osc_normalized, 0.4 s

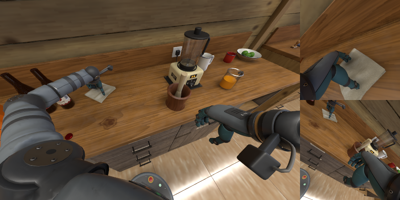R 319 -72 186, 0 0 -100, 71 71 0, 44, tips 15 18 124, 21 76 125, 4 76 125, -12 77 122, -27 79 109. L 427 556 17, 0 0 -100, -32 -95 0, 83, tips 15 3 125, 24 -96 126, 6 -95 125, -10 -40 59, -21 -40 54. Camera 123 33 493, 59 28 -76, 43 -90 0

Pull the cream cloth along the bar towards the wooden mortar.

[0.002, 0.005, 0.000, 0.000, 0.000, 0.000, 0.09, 0.000, 0.000, 0.000, 0.000, 0.000, 0.000, 0.000, 0.000, 0.000, 0.000, 0.000, 0.000, 0.000, 0.000, 0.000, 0.002, 0.003, 0.061, 0.000, 0.000, 0.000, -0.75, 0.002, 0.023, -0.003, 0.000, -0.013, -0.006, 0.002, -0.007, 0.001, 0.001, -0.002, 0.016, -0.001, 0.000, 0.012]
